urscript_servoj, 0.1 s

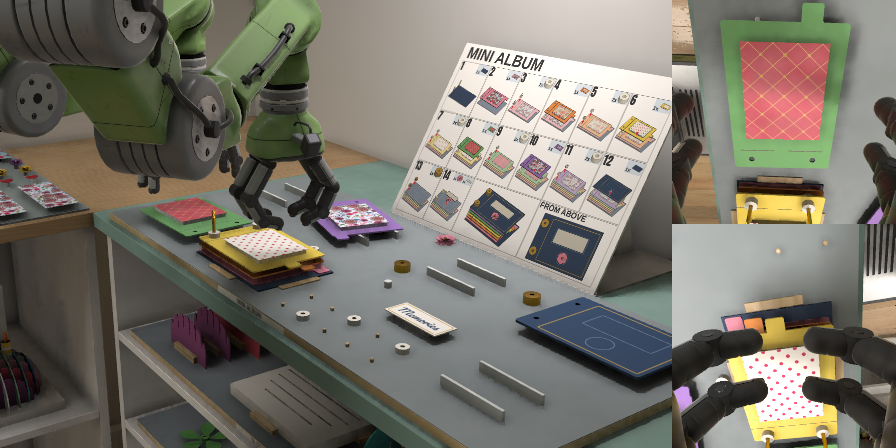R joints -36 -15 47 76 129 136 -7, 391 25 891, 1 1 -100, -99 14 -1, 24, tips 18 -20 131, 18 20 131, -18 19 131, -18 -19 130. L joints 19 -15 32 95 59 -147 -138, 402 307 890, 0 1 -100, 100 2 0, 122, tips 18 69 147, 18 -69 147, -18 -69 147, -18 69 147. Torso joints 784. Base. Camera -225 -936 1277, 55 77 -32, 81 -58 1
servoj([-0.6213, -0.2669, 0.8261, 1.3186, 2.2544, 2.3701, -0.1231]) # right
rq_move(207) # right
set_thumb([0.018, -0.020, 0.131]) # right
set_index([0.018, 0.020, 0.131]) # right
set_middle([-0.018, 0.019, 0.131]) # right
set_ring([-0.018, -0.019, 0.130]) # right
servoj([0.3230, -0.2558, 0.5579, 1.6627, 1.0322, -2.5689, -2.4131]) # left
rq_move(9) # left
set_thumb([0.018, 0.069, 0.147]) # left
set_index([0.018, -0.069, 0.147]) # left
set_middle([-0.018, -0.069, 0.147]) # left
set_ring([-0.018, 0.069, 0.147]) # left
set_torso([0.784])
set_base([0.000, 0.000, 0.0000])

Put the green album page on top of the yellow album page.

servoj([-0.5213, -0.4323, 0.8880, 1.4241, 2.2322, 2.3943, -0.2424]) # right
rq_move(206) # right
set_middle([-0.018, 0.020, 0.131]) # right
servoj([0.3258, -0.2562, 0.5585, 1.6618, 1.0358, -2.5676, -2.4126]) # left
rq_move(8) # left
